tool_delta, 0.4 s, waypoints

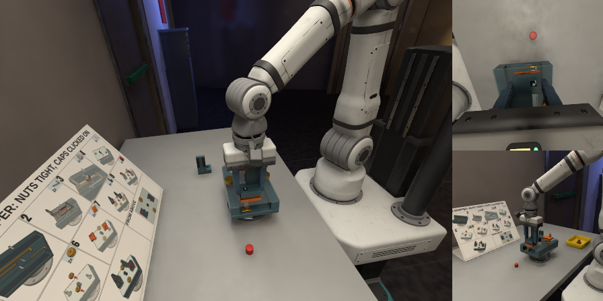R 36 349 407, 1 100 0, -99 1 -14, 50. Base. Camera 474, -3 51 86, 100 6 0

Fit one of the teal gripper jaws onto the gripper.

R500500507500501501490 B500500500
